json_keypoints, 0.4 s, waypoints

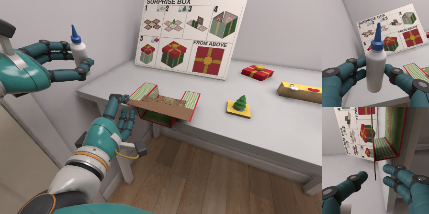R 467 88 39, 99 -16 -5, -5 0 -100, 25, tips 0 -22 145, 12 21 146, -12 21 146. L 508 185 150, 90 -42 -9, -42 -84 -34, 25, tips 0 22 145, 12 -20 147, -12 -21 146. Base. Head 0 38. Camera 195 0 252, 79 0 -62, 0 -100 0
{"right": {"points": [348.5, 106.5, 45.8, 468.0, 87.8, 62.2, 465.7, 88.0, 16.7], "thumb": [0.0, -21.9, 145.3], "index": [11.5, 20.9, 146.4], "middle": [-11.5, 20.5, 146.2]}, "left": {"points": [399.8, 235.7, 160.3, 498.8, 166.6, 142.0, 517.7, 204.2, 157.4], "thumb": [0.0, 21.5, 145.5], "index": [11.5, -19.6, 147.0], "middle": [-11.5, -21.3, 146.5]}, "base": [0.0, 0.0, 0.000], "head": [-0.001, 0.663]}

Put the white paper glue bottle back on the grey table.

{"right": {"points": [330.9, 107.9, 53.4, 450.7, 89.5, 68.1, 447.7, 90.1, 22.7], "thumb": [0.0, -21.7, 144.9], "index": [11.5, 20.3, 146.3], "middle": [-11.5, 19.8, 146.1]}, "left": {"points": [399.8, 235.7, 160.4, 501.9, 172.8, 144.6, 514.6, 198.1, 155.0], "thumb": [0.0, 16.0, 143.5], "index": [11.5, -13.7, 144.9], "middle": [-11.5, -17.9, 145.4]}, "base": [0.0, -0.1, 0.000]}
